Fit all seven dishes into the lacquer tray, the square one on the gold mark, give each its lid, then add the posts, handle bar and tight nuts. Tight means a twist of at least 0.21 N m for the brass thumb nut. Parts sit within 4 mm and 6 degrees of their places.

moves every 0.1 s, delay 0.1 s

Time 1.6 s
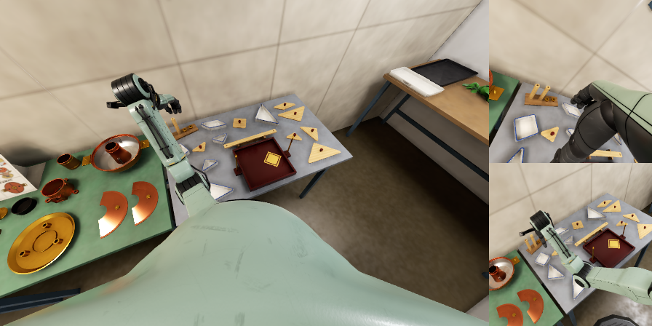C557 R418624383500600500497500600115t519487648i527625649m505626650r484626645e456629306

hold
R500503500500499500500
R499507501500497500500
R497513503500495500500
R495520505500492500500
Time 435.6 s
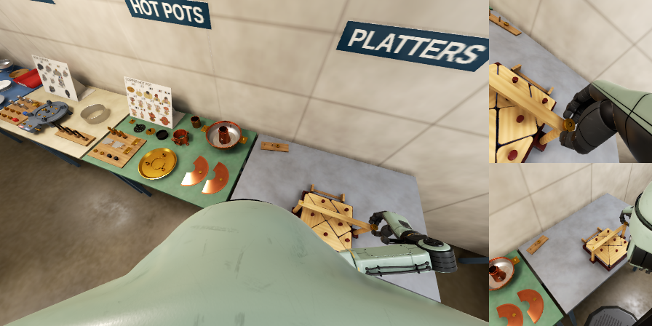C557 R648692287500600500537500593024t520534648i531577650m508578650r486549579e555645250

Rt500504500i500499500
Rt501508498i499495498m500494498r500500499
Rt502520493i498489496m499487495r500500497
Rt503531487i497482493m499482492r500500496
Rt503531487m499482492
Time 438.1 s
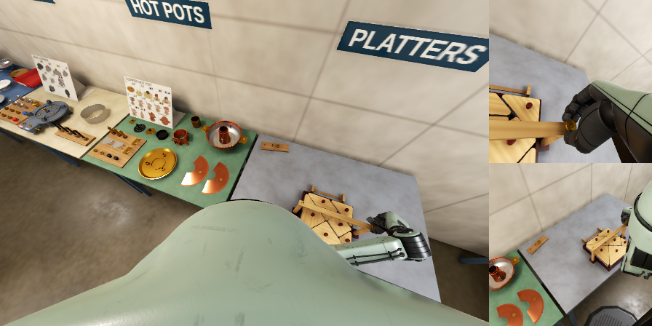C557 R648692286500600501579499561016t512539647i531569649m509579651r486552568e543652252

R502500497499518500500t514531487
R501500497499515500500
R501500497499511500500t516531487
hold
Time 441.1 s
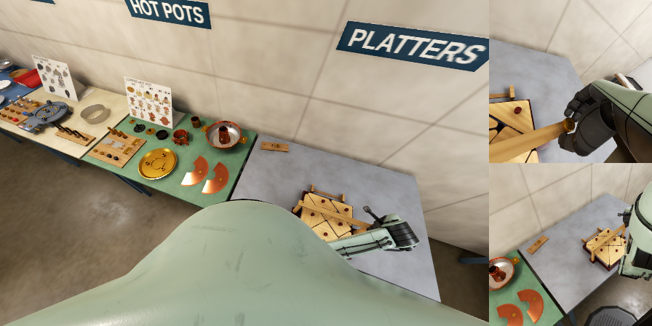C557 R647692286500600500592500539034t520529649i531583650m508583650r487548579e539654254

R499488500
R498480502
R495477506500499500500
R489482520500497500500
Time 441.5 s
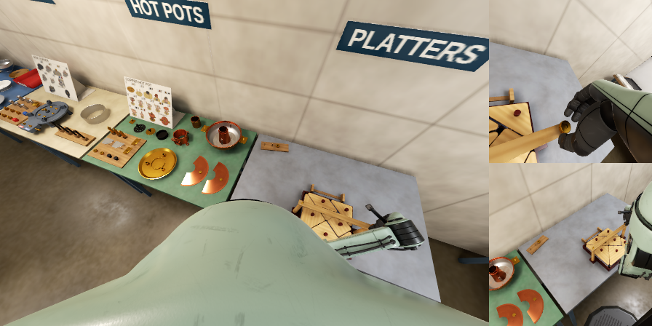C557 R647686286501600500592500539034t520529649i531583650m508583650r487548579e539653254

R482490534500494501500
R477496540500493501500
R475499542500493500500
R474500542500492500500
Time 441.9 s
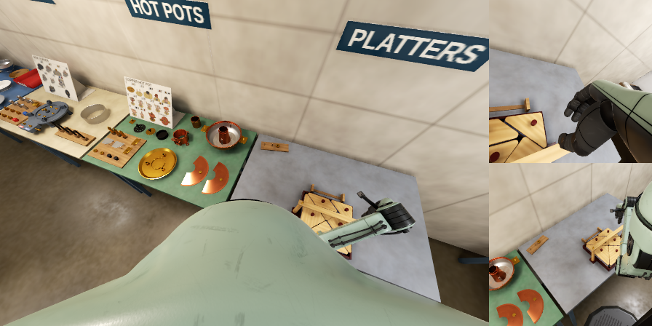C557 R639682301500600500589500546034t520529649i531583650m508583650r487548579e538654257

R475501542500492500500
R475501543500493501500
R476500544501493501500
R476500544501492500500
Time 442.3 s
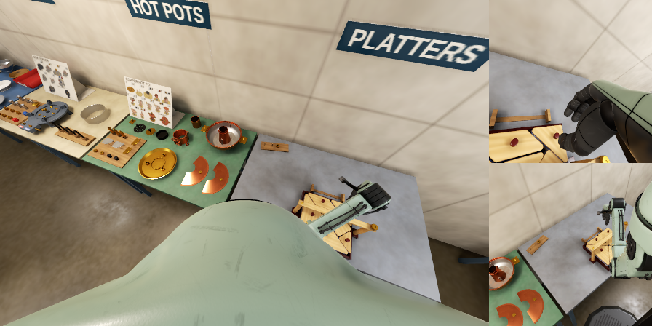C557 R628682320500600499583501556034t520529649i531583650m508583650r487548579e534654263

R476500543500492500500
R475499542500493500500
R474499542501493500500
R474501541501492501500
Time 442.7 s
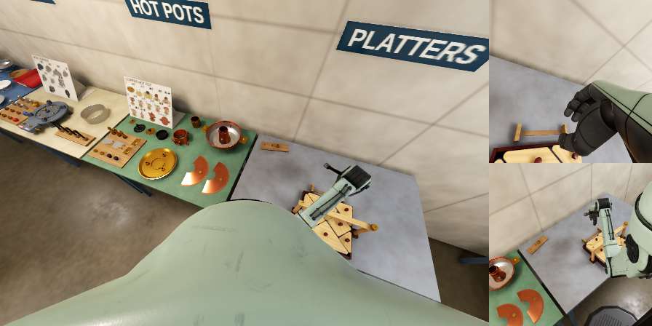C557 R617682339501600499576500565034t520529649i531583650m508583650r487548579e532654268

R475501541501492501500
R475500542501493500500
R475499543500493500500
R475499542500492500500
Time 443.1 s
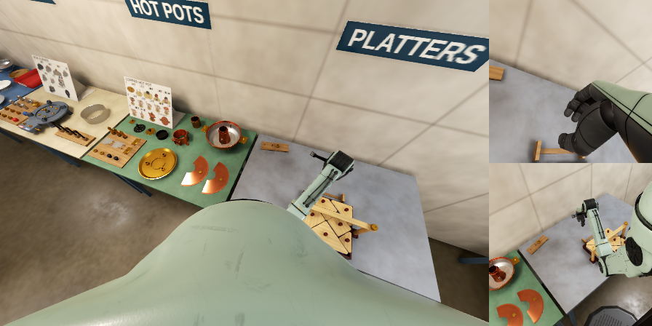C557 R606682358500600499568500573034t520529649i531583650m508583650r487548579e530652275

R476500541501492500500
R477500541501493500500
R477499541501493500500
R475499542501492500500
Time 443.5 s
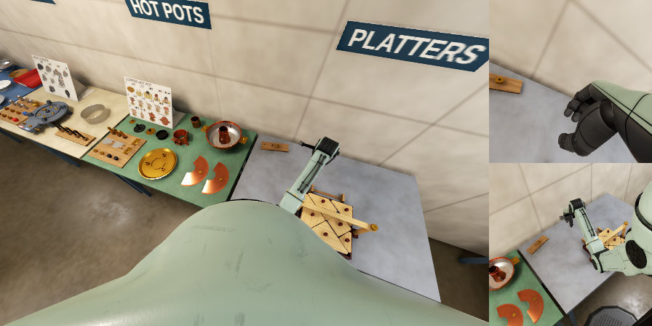C557 R596682376500600499559501581034t520529649i531583650m508583650r487548579e530649284

R474499543501492500500
R474498544501493500500
R474497544501493500500
R474497544501493500500
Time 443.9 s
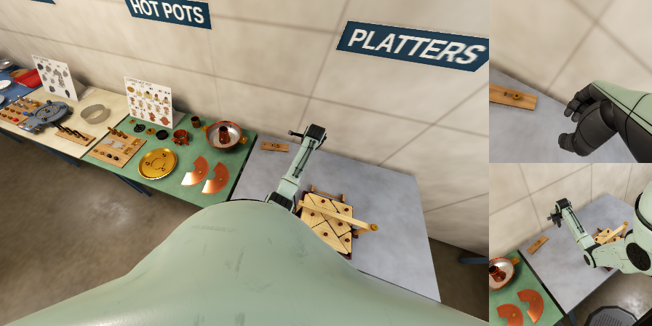C557 R584682395500600499549500587034t520529649i531583650m508583650r487548579e529644294

R473498545501492500500
R474501544501492500500
R475502542501493500500
R477501539501493500500
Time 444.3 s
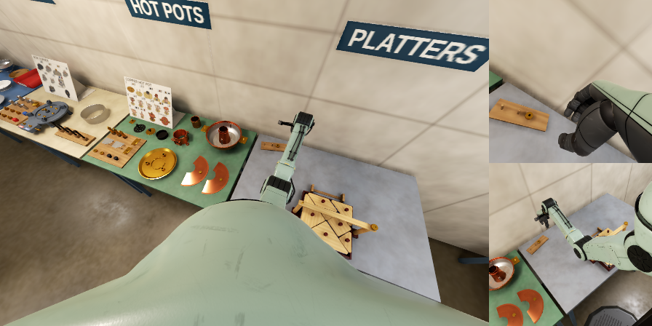C557 R574681413500600499540501592034t520529649i531583650m508583650r487548579e528636307

R479500536501494500500
R482499529501495500500
R486499523501496500500
R490500516501497500500
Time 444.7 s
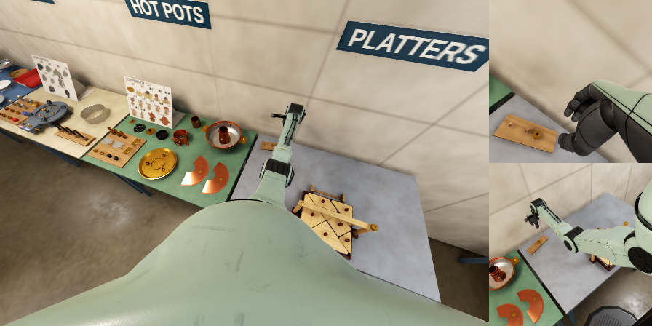C557 R564682430500600499531501595034t520529649i531583650m508583650r487548579e527625319

R493500510501498500500
R497500505
hold
hold
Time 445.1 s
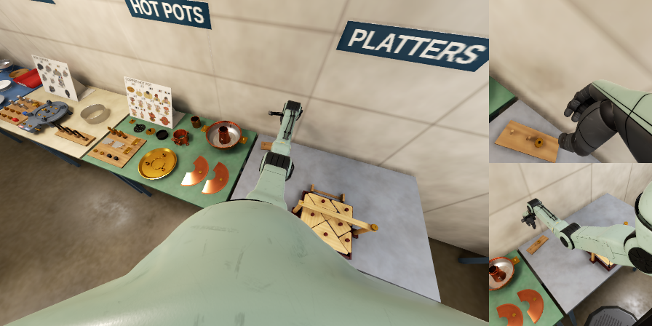C557 R562682434500600499528500596034t520529649i531583650m508583650r487548579e527620323

hold
R500501500e500505499
R499506500e500509500
R499512500e500513500
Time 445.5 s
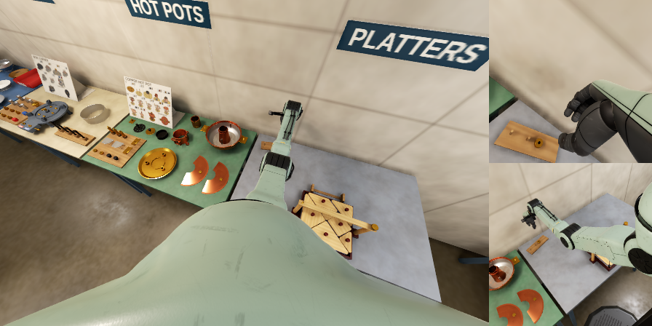C557 R562681434500600500528500596034t520529649i531583650m508583650r487548579e527619323

R500517500e500517500
R501522500e501520500
R500526500e501521500
R500525500e500521500
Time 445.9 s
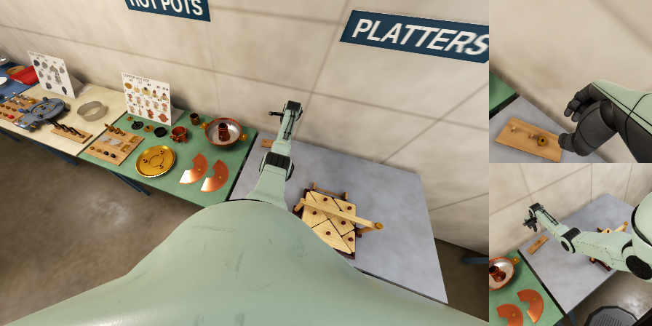C557 R562682434500600500528500596034t520529649i531583650m508583650r487548579e527619323

R500522500e500521500
R500520500e500521500
R500520500e500521500
R500520500e500521500
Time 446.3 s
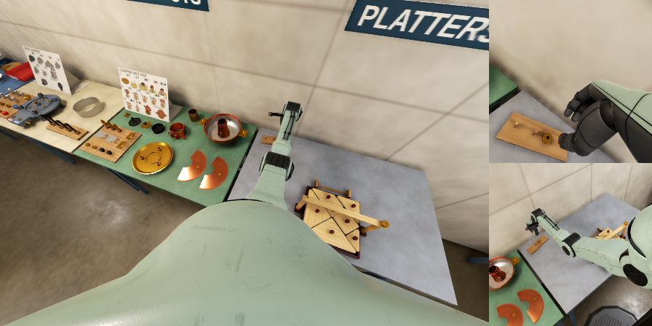C557 R562683434500600500528500596034t520529649i531583650m508583650r487548579e527620323

R500520500e500521500
R500520500e500521500
R500521500e500521500
R500520500e500521500
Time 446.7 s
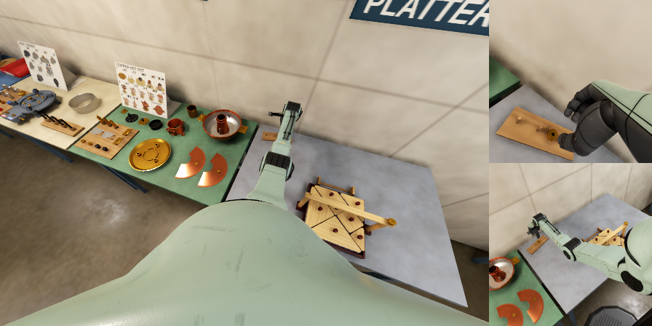C557 R562683434500600500528500596034t520529649i531583650m508583650r487548579e527619323

R500521500e500521500
R499521500e500521499
R499520499e500521499
R500517500e500520499
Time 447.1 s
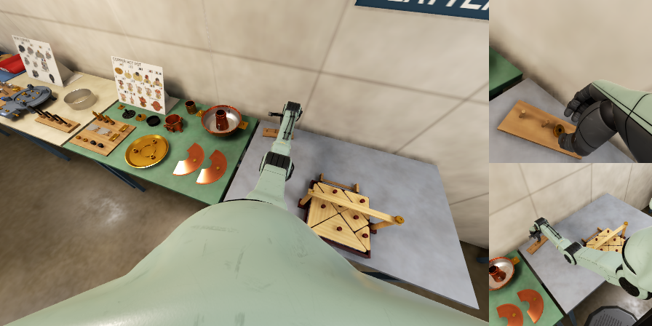C557 R561683434500600500528500596034t520529649i531583650m508583650r487548579e527619323

R500513500e500520500
R500507500e500514500
hold
hold
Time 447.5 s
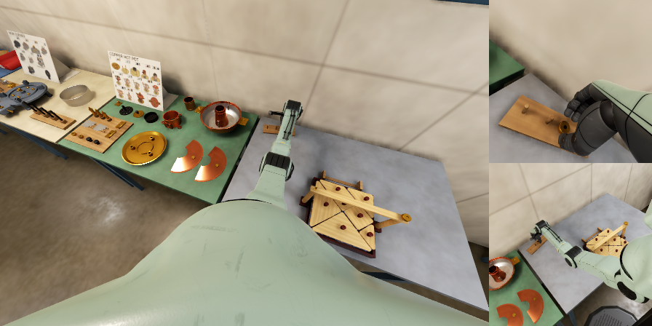C557 R561681434500600500528500596034t520529649i531583650m508583650r487548579e527620323

hold
hold
hold
R500502500
R500503500
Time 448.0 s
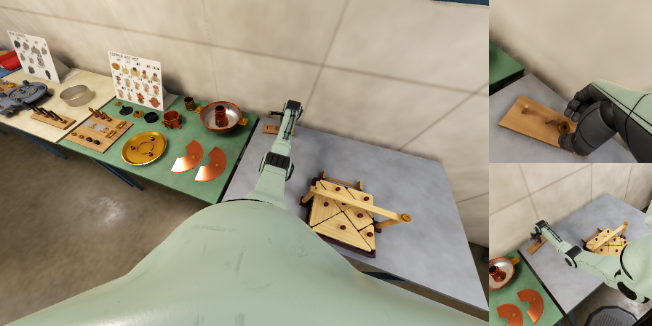C557 R561681434500600500528500596034t520529649i531583650m508583650r487548579e527620323

R501504500
R501506500
R500508500
R500507501
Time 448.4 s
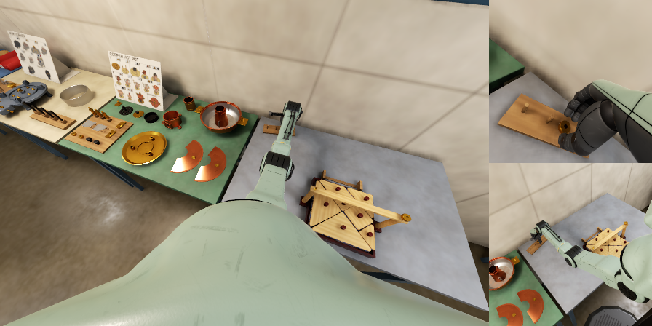C557 R562682434500600500528500596034t520529649i531583650m508583650r487548579e527620323

R500507501
R500506500
R499504500
R500502500
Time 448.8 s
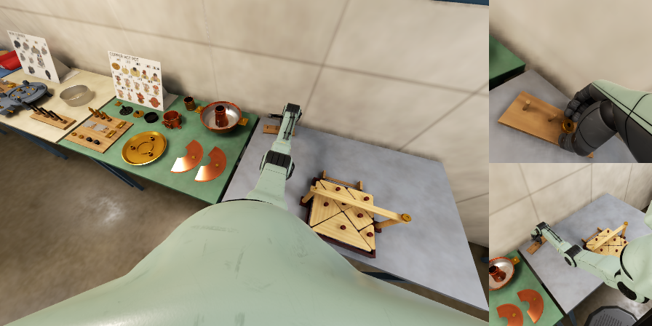C557 R562686434500600500528500596034t520529649i531583650m508583650r487548579e527619324

R500501500
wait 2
Rt500503500i500497500m500497500
R500502500t500505500i500495500m500495500
hold
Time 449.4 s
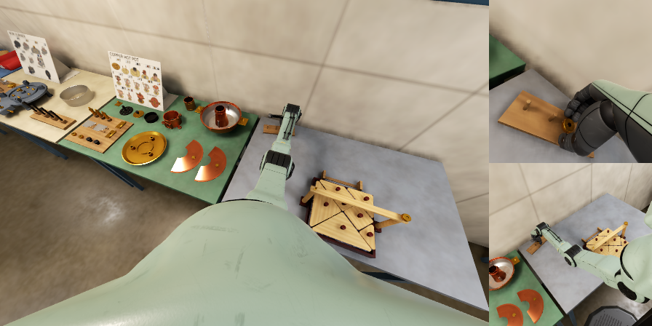C557 R562686434500600500528500596034t520529649i531583650m508583650r487548579e527619324

Rt500505500i500495500m500495500
Rt500505500i500495500m500495500
Rt500506500i500495500m500495500
Rt500506499i500495500m500495500
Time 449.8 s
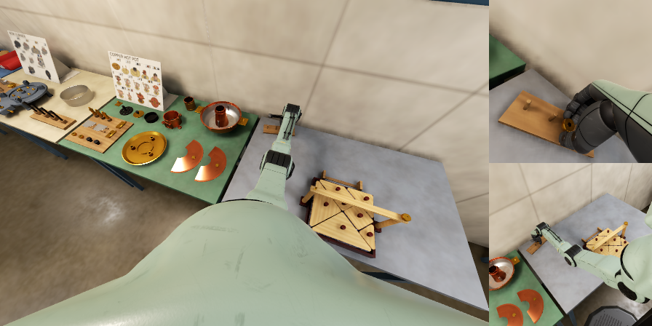C557 R562686434500600500528500596024t520533649i531576650m508576650r487548579e527619324

Rt500503499i500499500m500499500
Rt500508498i499497499m500498499r500500499
Rt501514496i499495498m500495497r500500496
Rt501518495i499493497m499493497
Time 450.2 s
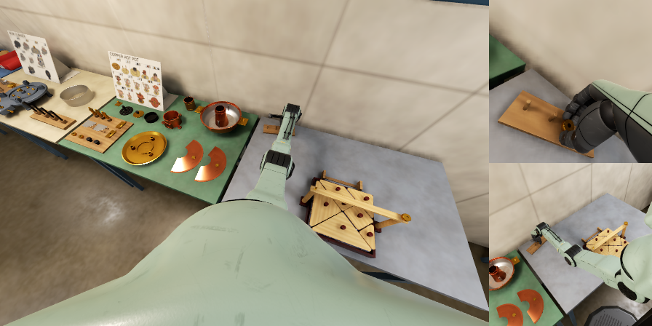C557 R562686434500600500528500596021t520534649i531573650m508574650r486548579e527619324

Rr500500496
Ri499493498r500500497
Rr500500497
Rr500501497
